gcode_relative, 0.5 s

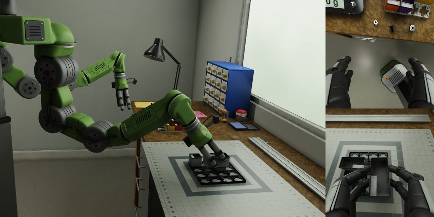R 342 -710 88, 46 -42 -78, -67 -74 0, 37, tips 19 -26 146, 18 26 146, -18 26 146, -18 -27 146. L 632 -30 92, 1 -18 -98, -65 -75 13, 126, tips 18 74 147, 18 -74 147, -18 -74 147, -18 74 147. Camera -587 -1089 528, 81 53 -26, 56 -83 5

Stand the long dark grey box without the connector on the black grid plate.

T1 G91 G1 X-13.5 Y2.7 Z-25.0 A-0.4 B0.2 C-1.7 S22.0
T2 G91 G1 X0.2 Y-0.4 Z-0.2
